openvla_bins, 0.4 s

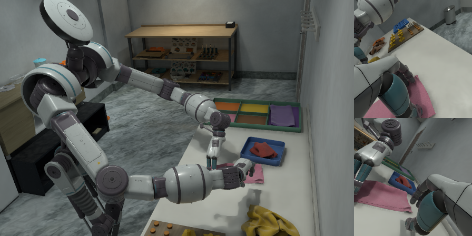R 312 276 1472, 32 62 72, 49 -76 43, 40, tips 21 28 153, 30 88 155, 6 88 154. L 187 260 1659, 7 89 46, 25 -46 85, 64, tips 21 -16 153, 30 -100 155, 6 -100 155. Base. Camera 1024, -7 -89 -45

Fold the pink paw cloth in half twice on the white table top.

128 128 128 128 128 128 86 128 128 128 128 128 128 128 128 128 129 135 132 128 128 128 138 128 128 128 128 128 128 128 128 128 128 128 128
